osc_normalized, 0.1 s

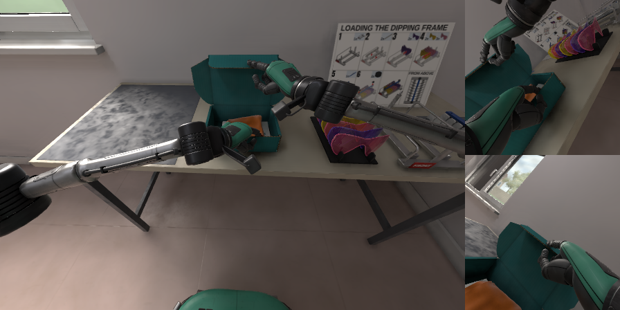R 652 -47 166, 61 36 -71, 60 37 71, 0, tips 33 78 95, 24 127 113, 5 41 65, -10 38 59, -22 37 54. L 526 -8 40, 27 -15 -95, -83 47 -31, 0, tips 32 -78 95, 29 -111 121, 5 -40 64, -10 -38 58, -22 -37 55. Base. Head 3 34. Camera 191 5 392, 67 5 -74, 6 -100 -1

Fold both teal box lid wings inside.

[0.025, -0.003, -0.012, -0.007, -0.004, 0.004, 1.00, 0.000, 0.000, 0.000, 0.000, 0.000, 0.000, 0.000, 0.000, 0.000, 0.000, 0.000, 0.000, 0.000, 0.000, 0.000, 0.000, 0.000, 0.000, 0.000, 0.000, 0.000, 1.00, 0.000, 0.000, 0.000, 0.000, 0.000, 0.000, 0.000, 0.000, 0.000, 0.000, 0.000, 0.000, 0.000, 0.000, 0.000, 0.000, 0.000, 0.000, 0.000, 0.000]
